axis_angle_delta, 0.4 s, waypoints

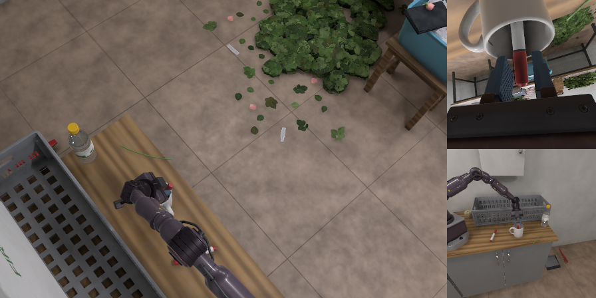R 394 325 1025, 38 -32 -87, 78 61 12, 28. Camera -75 168 2378, 42 -1 -91, 8 -100 5

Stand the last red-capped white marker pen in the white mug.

position: -1.6 -0.2 4.1; rotation: 0.73 0.68 -0.04 6.4
